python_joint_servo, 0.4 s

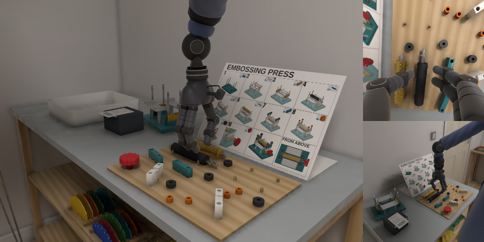R joints 81 51 -113 106 -66 -17 -44, 644 -362 77, 0 -8 -100, -99 -13 1, 42, tips 0 -33 176, 15 31 178, -15 31 178. Torso joints 911. Base. Camera 107 -975 389, 58 76 -29, 79 -61 0
arm.servo_j([1.406, 0.894, -1.976, 1.852, -1.143, -0.299, -0.768])
arm.gripper.move(0.042)
arm.move_thumb(0.000, -0.033, 0.176)
arm.move_index(0.015, 0.031, 0.178)
arm.move_middle(-0.015, 0.031, 0.178)
torso.move(0.911)
base.move(0.000, 0.000, 0.000)

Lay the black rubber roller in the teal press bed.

arm.servo_j([1.403, 0.891, -1.969, 1.847, -1.148, -0.300, -0.729])
